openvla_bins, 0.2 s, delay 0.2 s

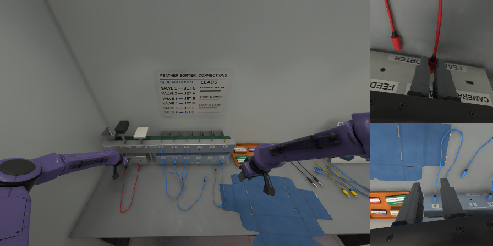R 275 248 563, -3 67 74, -98 11 -15, 30. L -388 279 817, 0 50 86, -100 0 -1, 12. Base. Head 0 38. Camera 785, 0 -79 -62

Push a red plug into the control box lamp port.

128 128 128 128 128 128 82 128 128 129 128 128 128 0 128 128 128 128 128
